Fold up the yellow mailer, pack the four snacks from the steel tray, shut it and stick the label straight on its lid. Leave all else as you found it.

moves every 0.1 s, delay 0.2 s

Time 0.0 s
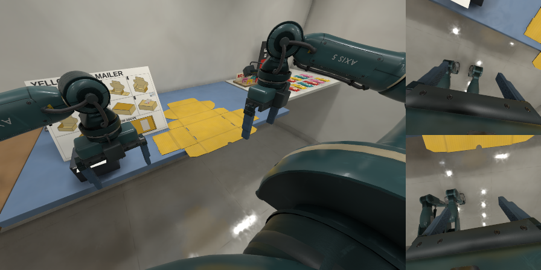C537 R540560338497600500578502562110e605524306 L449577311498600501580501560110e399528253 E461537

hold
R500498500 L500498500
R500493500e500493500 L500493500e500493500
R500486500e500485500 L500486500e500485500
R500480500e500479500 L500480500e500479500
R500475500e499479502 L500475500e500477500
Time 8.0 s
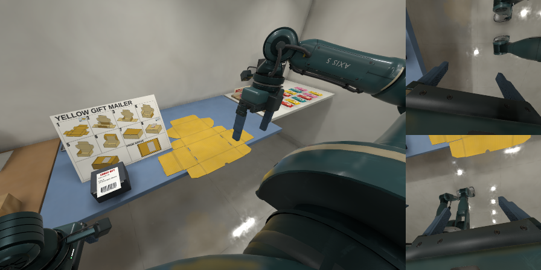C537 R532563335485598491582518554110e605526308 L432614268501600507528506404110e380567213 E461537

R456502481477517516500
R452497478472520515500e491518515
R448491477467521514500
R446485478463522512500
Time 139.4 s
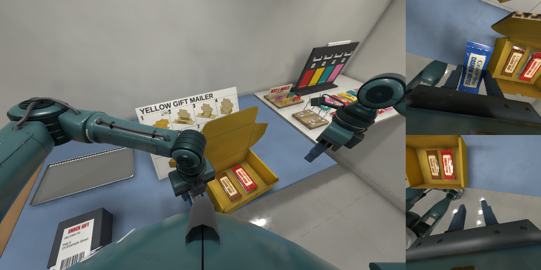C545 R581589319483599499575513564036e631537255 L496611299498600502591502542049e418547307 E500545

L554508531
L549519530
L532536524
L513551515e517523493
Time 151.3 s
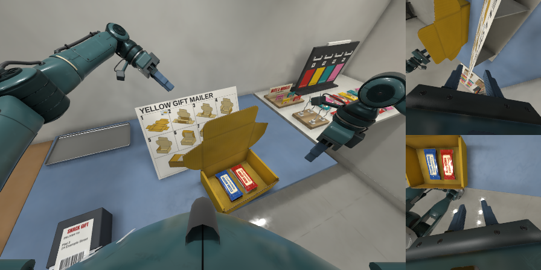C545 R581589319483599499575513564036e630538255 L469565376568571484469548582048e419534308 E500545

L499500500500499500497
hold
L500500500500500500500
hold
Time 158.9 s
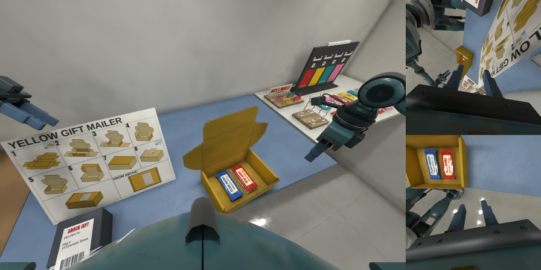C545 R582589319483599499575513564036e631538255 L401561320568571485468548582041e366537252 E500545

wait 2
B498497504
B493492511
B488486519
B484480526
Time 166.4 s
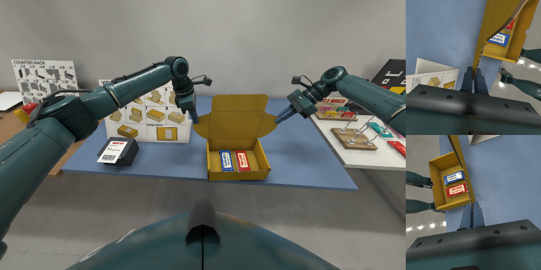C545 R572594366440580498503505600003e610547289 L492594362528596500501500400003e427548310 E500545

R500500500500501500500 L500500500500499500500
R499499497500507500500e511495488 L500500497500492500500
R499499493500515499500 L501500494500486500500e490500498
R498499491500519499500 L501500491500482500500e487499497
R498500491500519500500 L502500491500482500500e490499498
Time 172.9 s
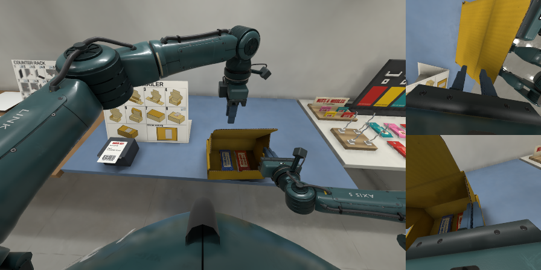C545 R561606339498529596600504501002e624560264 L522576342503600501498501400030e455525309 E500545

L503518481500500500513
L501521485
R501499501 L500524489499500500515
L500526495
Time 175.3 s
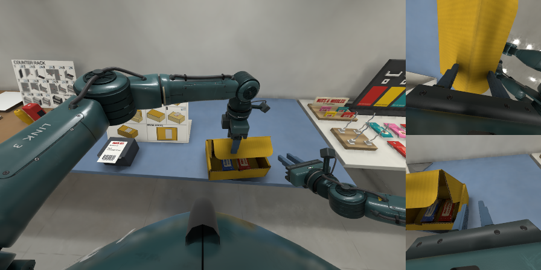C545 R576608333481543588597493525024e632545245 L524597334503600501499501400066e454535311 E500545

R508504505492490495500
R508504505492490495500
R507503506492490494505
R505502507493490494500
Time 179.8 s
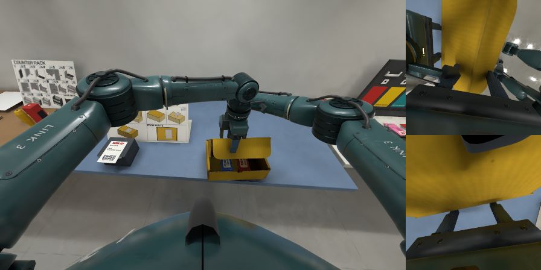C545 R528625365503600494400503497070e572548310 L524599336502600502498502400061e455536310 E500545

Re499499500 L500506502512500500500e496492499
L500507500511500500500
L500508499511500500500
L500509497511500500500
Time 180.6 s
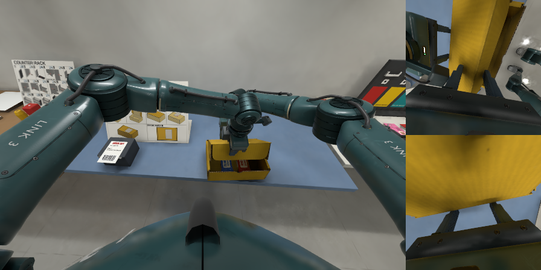C545 R528625365502600493400502498070e571548310 L525604335502595530499530405046e453533311 E500545

L500510498509500501500
L500510497507500500514
L500509497507500500500e505499499
L500509497506500500493e505500499
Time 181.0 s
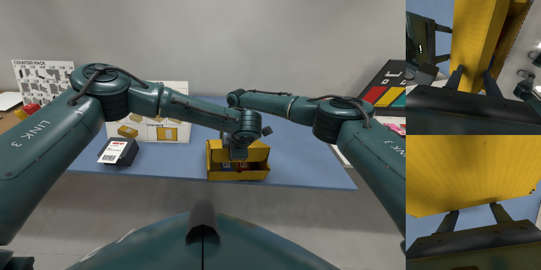C545 R528625365502600493400502498070e571548310 L525607334501590543498543410046e454533310 E500545

L500508497505500500500e505500499
L500509495503500500505e505502499
R500500500 L500506493495500500500e501503500
L500503491487500500518e493507502
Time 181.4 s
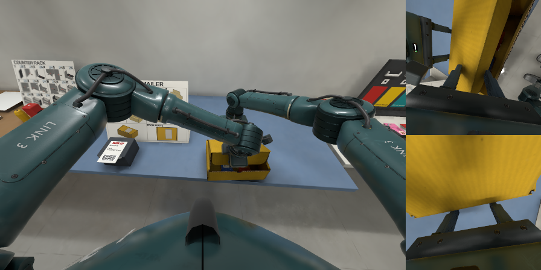C545 R528625364502600493400502498070e572548310 L525611333502586551499551414051e456533310 E500545

Re498496501 L500502493483500500500e492507502
L500504492483500500507
L500505491482500499500
L500505492482500499500
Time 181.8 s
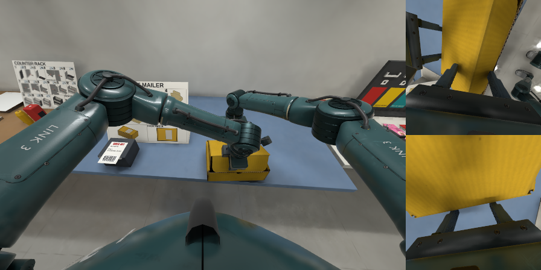C545 R528626364502600493400502498070e571548310 L525613330502592538499538408070e455536310 E500545

L500507492482500500500
L500508493484500500500
L500510495488500500500
L499511496492500500505
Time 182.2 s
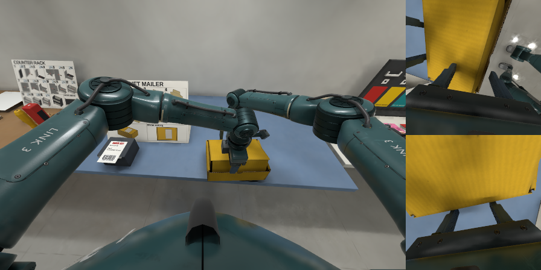C545 R528625364502600493400502498070e571548310 L525614327502599514499514401076e453539311 E500545

L500511498496500500500
L500510499
L500507500499500500497
hold
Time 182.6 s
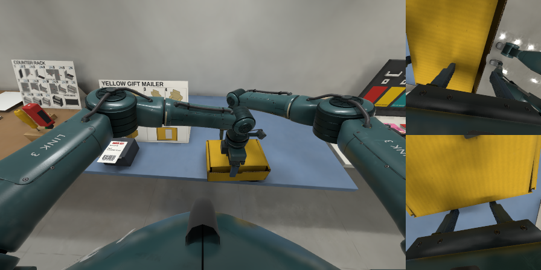C545 R528625364502600493400502498070e571548310 L525617325503600502499502400081e453544310 E500545

hold
hold
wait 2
R504481509500500500496 L496478500501500500484e493483502
R509462516500501500490 L489459499503500500478
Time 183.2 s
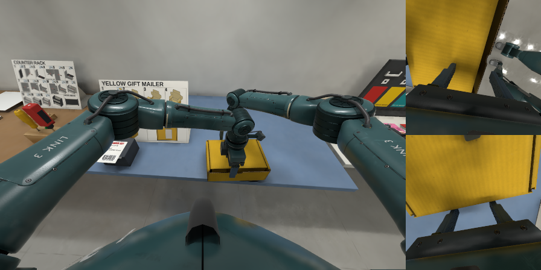C545 R528625364502600493400502498070e571548310 L525619325503600501499501400078e454545310 E500545

R516453512500504500500 L469463498510500500500
R522457502499510500496 L449482496516501500489
R529465494499521500500 L438495496519501500500
R532476488498530500497 L436500495520501500497e442483492
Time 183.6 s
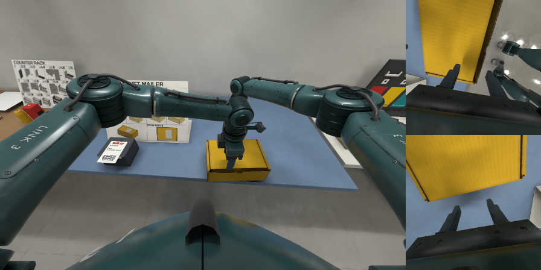C545 R532612369502600493400502500060e572542310 L519607325503600508499508400056e446536311 E500545

R532485486498534500500 L436502495520501500500e444485487
R531490485498535500500 L436502496520501500497
R530492484497535500500e531492484 L436503496520501500500
R530490486497535501495 L437503497519501500496
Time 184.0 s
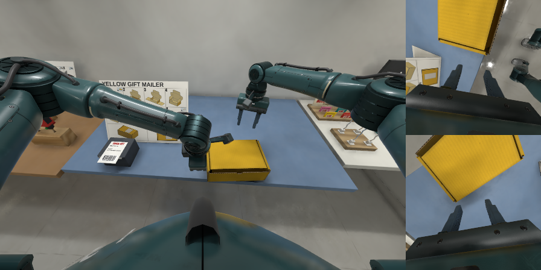C545 R544601366499600491408502538053e586536306 L492607323504593537497537407050e421529308 E500545

R530491486498535501500 L440510507519501500500
R529491485498535500497 L443517517520501500497e442535460
R530491485497534500500 L438518515520501500500
R529492485497534500497e524494479 L432515507520500500497
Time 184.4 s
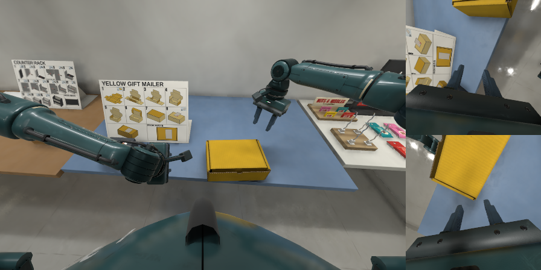C545 R557597360493599490439503579048e600533298 L465609323505579562496562422043e397531297 E500545

R530491485498534500500e524493477 L430506495521501500500e447515420
R530491485498534501497e523495476 L430497484521501500496e454510404
R530491485498535501500e522497475 L435488478521501500500e467504398
R531491485497535500497 L440482477521501500497e483495407
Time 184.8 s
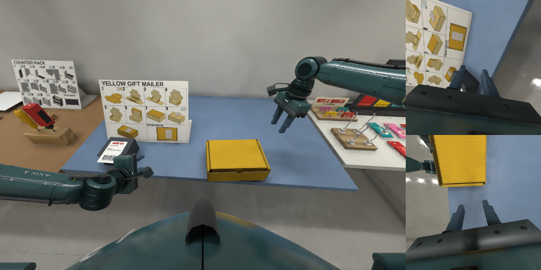C545 R570593355488599492485506599042e611531289 L437616326506557582496582443037e373542270 E500545

R531491485497535500500 L440487483521500500500e493489434
R529491486498533500500e510497485 L441495490520501500500e499488467
R519495491499522500500e511502483 L460501496513501501500
hold
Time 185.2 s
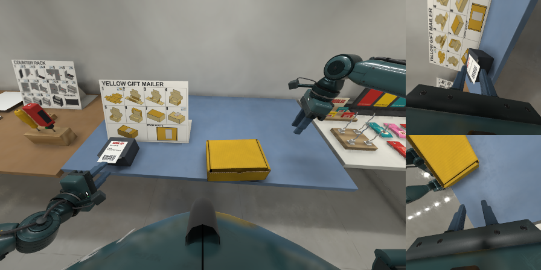C545 R584589349484599496536509593036e619529278 L411611318507531595496595470030e364541233 E500545

L497498501502500500500
R500500500499500500500
L500500500
hold
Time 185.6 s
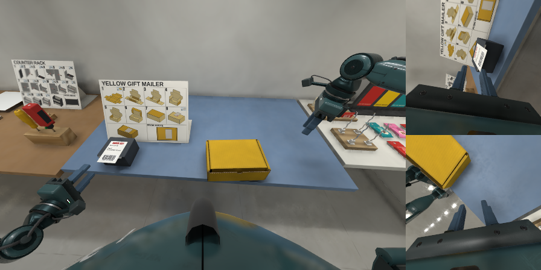C545 R590588347483599499553510584036e622529274 L401611317508520598495598481030e364539230 E500545

L500501501
L501507508503500500500
L501514515506501500503
L502518519507501499500
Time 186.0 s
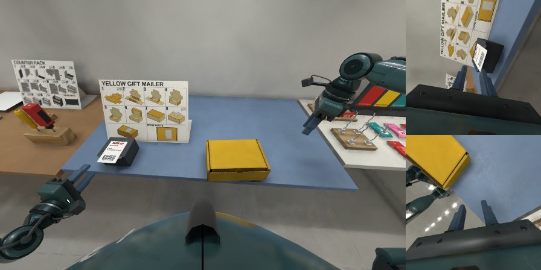C545 R590588346483599498553511584036e622529274 L401611317508519598496598481030e364539230 E500545

L503519520507500499494e505522534
L504516521506500500500
L504514523504500500492
L503508525502500500500
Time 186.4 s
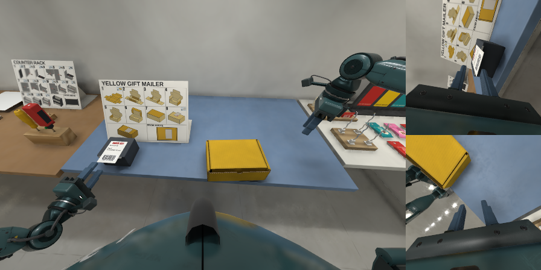C545 R590588346483599498553511584036e622529274 L401617325509510599496599490032e365547244 E500545

L501505525
L500502517
hold
hold
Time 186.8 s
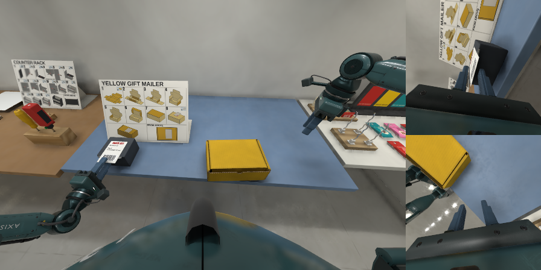C545 R590587346483599498553511584036e622529274 L403622335509506599496600495024e368553253 E500545

hold
L500500500500500500476
hold
hold
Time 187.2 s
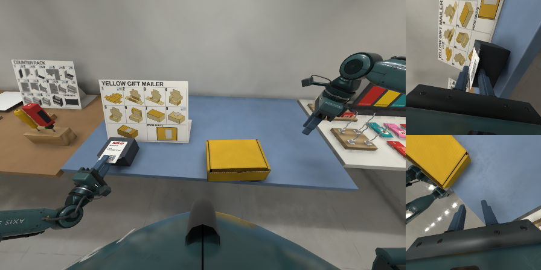C545 R590587346483599498553511584036e622529274 L403622337509506599496600494024e368554254 E500545

hold
hold
hold
L500500499
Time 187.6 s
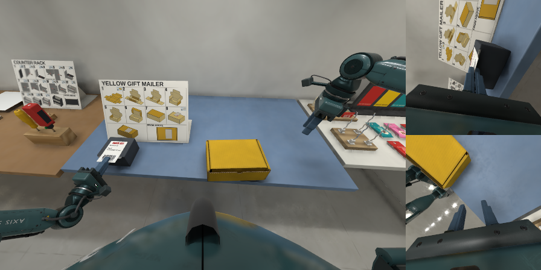C545 R590587346483599498553511584036e622529274 L403622337509506599496600495000e368554254 E500545

L500493492
L499484485
L498476483
L499471491
L500469497
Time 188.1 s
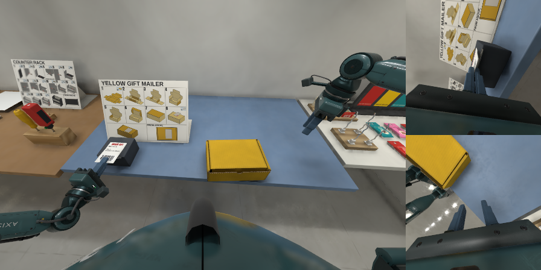C545 R590588346483599498553511584036e622529274 L402619334509506599496600494000e367551250 E500545

L501470499
R500500500 L501480499
hold
hold
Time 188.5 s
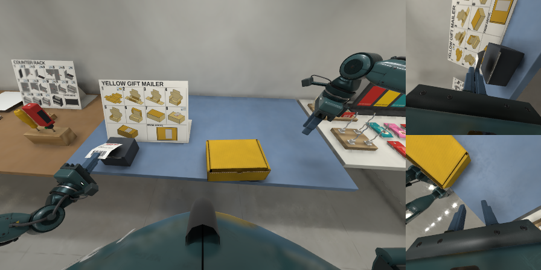C545 R590588346483599498553511584036e622529274 L402606331509506599496600494000e364544240 E500545

hold
hold
hold
R484503504499515498500 L518501501
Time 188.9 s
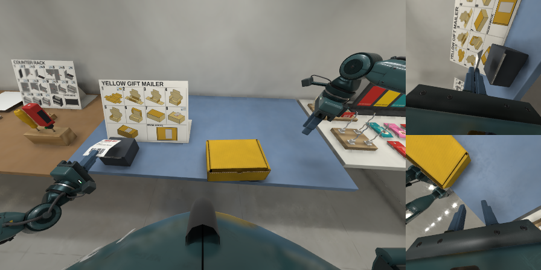C545 R590588346483599498553511584036e622529274 L402604331509506599496600494000e364543239 E500545

R467507507498530496503 L537501501500499500500
R458509509498535495500 L545501501
R457509508498535495495e480493525 L545501501500499500500e510519534
R455509506498531496500e477492526 L545500501e512519536
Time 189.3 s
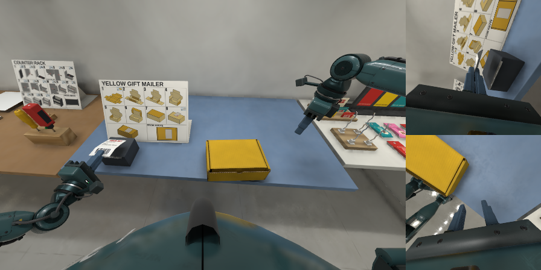C545 R584589348486599500570510571039e620529277 L410604331509506599496600494000e365546243 E500545

R453508505499526497500e475495527 L545499502500499500500
R451508505499521497500e472497527 L546500501
R451508505499519498500e469497527 L546500500500499500500
R451509505499518498500 L545501501
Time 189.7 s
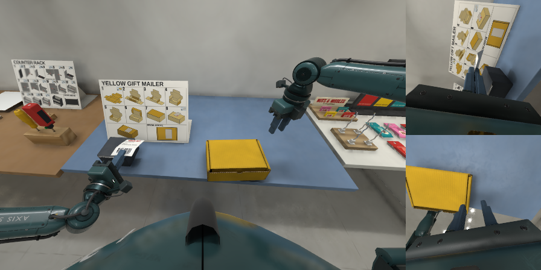C545 R565593350493600502594506533034e611527288 L429604332507506600496600494000e369554258 E500545

R455509504499517498500 L545501502500499500500
R471506502499510499500 L545501501
R490501501500504500500 L546501500500499500500e536525530
L546500500e539524528
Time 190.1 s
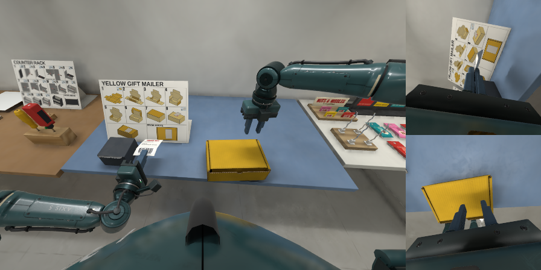C545 R545596352498600502600502506034e596526299 L449605332506506600496600494000e380565273 E500545

R501500500 L546500501500499500500e540523524
L545500501e542522520
L545500500e544520516
L545501500500499500500e543518513
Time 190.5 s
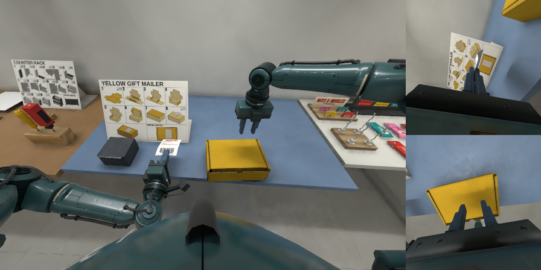C545 R543597352498600502600502503034e594526301 L468605333504506600496600494000e396576284 E500545

L544501501e544516511
L544502500e544514509
L544501500500499500500e545512507
L545500501e545510504
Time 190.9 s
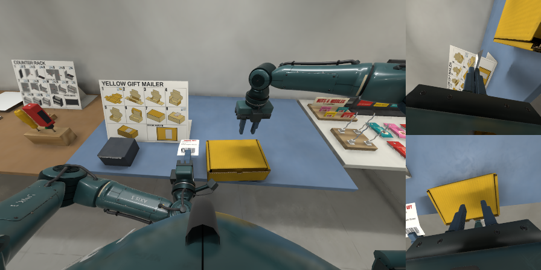C545 R542597352498600502600502503034e595527301 L487605333503506600496600494000e415584291 E500545

L544500501e544508501
L544501501500500500500e544506499
L545501500500499500500e545504497
L546501500e546503495
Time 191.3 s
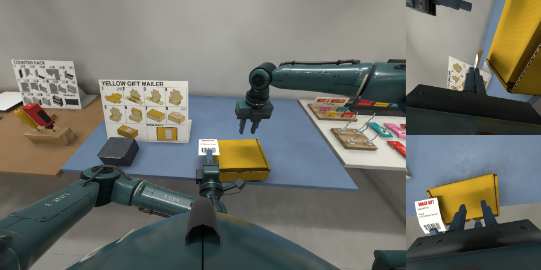C545 R543597352498600502600502503034e595526301 L506605333501506600496600494000e434588292 E500545

L546501500e545501493
L545501501500500500500e544499490
L542500501e542497489
L526500500499500499500
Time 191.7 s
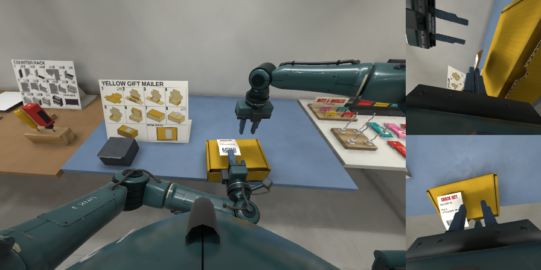C545 R543597352498600502600502503034e595526301 L526606334500505600496600495000e454589290 E500545

L509501499
L500501500
hold
R500502500 L500501500
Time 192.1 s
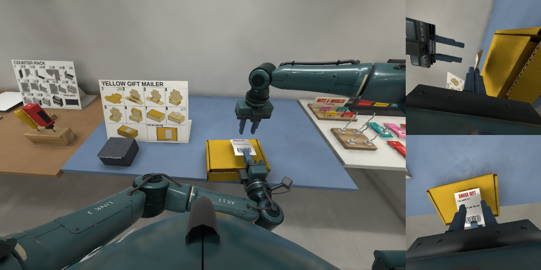C545 R542597352498600502600502503034e594527301 L537606334499506600497600494000e465589287 E500545

R498511501 L501507500497500500500
R495522502 L501514500493500500500
R494527503 L501517500490500500500
R494528503 L501517501490500500500
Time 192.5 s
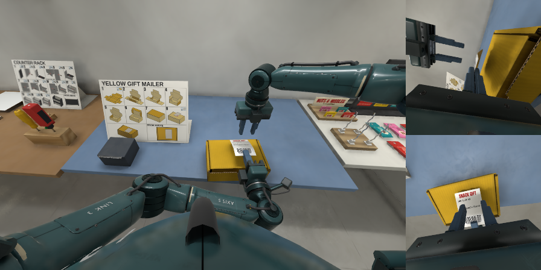C545 R542599352498600502600502503034e594527301 L538607334499508600497600492000e465589287 E500545

R495527502e492511505 L501515500492500499500
R495527501e493510504 L500513500493500499500
R497521501e495510503 L500508500
R499517500e498508501
